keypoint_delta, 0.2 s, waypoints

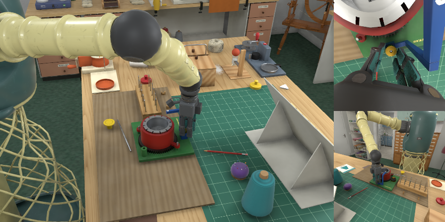R 86 846 1052, 0 100 0, 30 0 95, 32. Base. Camera 919, 0 58 81, 100 0 0

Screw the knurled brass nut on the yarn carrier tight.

R501499505516501498483501503 B500500500
